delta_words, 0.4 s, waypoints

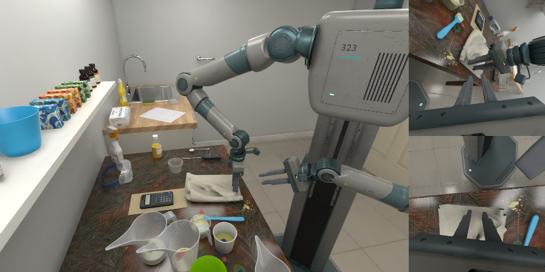R 145 689 786, 0 100 0, -5 0 -100, 32. L 258 596 733, -70 53 48, -34 -83 43, 24. Camera 1508, 0 46 89, 100 0 0

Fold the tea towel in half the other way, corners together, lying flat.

R away 8 tipaway 0 close 13 L right 0
